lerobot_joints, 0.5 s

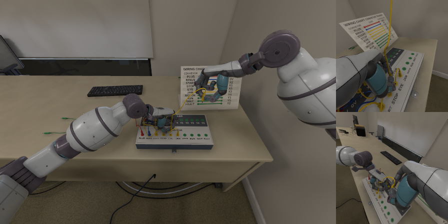R joints 77 52 -31 122 84 -79 26, 614 -141 316, -20 30 -93, 81 59 2, 0, tips 25 43 133, 27 68 135, 9 56 79. L joints 70 39 -53 113 63 -61 22, 631 -18 89, -21 -29 -93, -75 66 -4, 0, tips 23 -45 133, 28 -70 136, 9 -56 79. Torso joints 414. Base. Head 0 45. Camera 226 0 628, 71 0 -71, 0 -100 0
{"right_j1.pos": 76.7, "right_j2.pos": 52.2, "right_j3.pos": -31.1, "right_j4.pos": 122.3, "right_j5.pos": 84.2, "right_j6.pos": -79.1, "right_j7.pos": 25.6, "right_grip.pos": 0, "right_thumb_x.pos": 25.2, "right_thumb_y.pos": 43.1, "right_thumb_z.pos": 133.2, "right_index_x.pos": 27.4, "right_index_y.pos": 68.4, "right_index_z.pos": 135.0, "right_middle_x.pos": 9.0, "right_middle_y.pos": 56.1, "right_middle_z.pos": 79.0, "left_j1.pos": 69.9, "left_j2.pos": 38.8, "left_j3.pos": -52.8, "left_j4.pos": 113.5, "left_j5.pos": 63.0, "left_j6.pos": -61.0, "left_j7.pos": 22.0, "left_grip.pos": 0, "left_thumb_x.pos": 22.8, "left_thumb_y.pos": -44.7, "left_thumb_z.pos": 132.8, "left_index_x.pos": 27.5, "left_index_y.pos": -69.9, "left_index_z.pos": 135.6, "left_middle_x.pos": 8.8, "left_middle_y.pos": -55.6, "left_middle_z.pos": 78.7, "t1.pos": 413.7, "forward.pos": 0.0, "left.pos": 0.0, "turn_left.pos": 0.0, "pan.pos": -0.1, "tilt.pos": 45.1}

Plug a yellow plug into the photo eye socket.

{"right_j1.pos": 63.7, "right_j2.pos": 58.5, "right_j3.pos": -28.8, "right_j4.pos": 120.8, "right_j5.pos": 83.3, "right_j6.pos": -70.1, "right_j7.pos": 17.5, "right_grip.pos": 0, "right_thumb_x.pos": 27.3, "right_thumb_y.pos": 60.5, "right_thumb_z.pos": 124.7, "right_index_x.pos": 31.3, "right_index_y.pos": 51.9, "right_index_z.pos": 124.5, "right_middle_x.pos": 9.1, "right_middle_y.pos": 56.0, "right_middle_z.pos": 79.1, "left_j1.pos": 69.2, "left_j2.pos": 39.2, "left_j3.pos": -53.1, "left_j4.pos": 114.7, "left_j5.pos": 61.8, "left_j6.pos": -61.2, "left_j7.pos": 22.9, "left_grip.pos": 0, "left_thumb_x.pos": 26.8, "left_thumb_y.pos": -61.7, "left_thumb_z.pos": 123.6, "left_index_x.pos": 30.8, "left_index_y.pos": -52.6, "left_index_z.pos": 125.1, "left_middle_x.pos": 8.8, "left_middle_y.pos": -54.9, "left_middle_z.pos": 79.2, "t1.pos": 413.7, "forward.pos": 0.0, "left.pos": 0.0, "turn_left.pos": 0.0, "pan.pos": 0.0, "tilt.pos": 45.1}
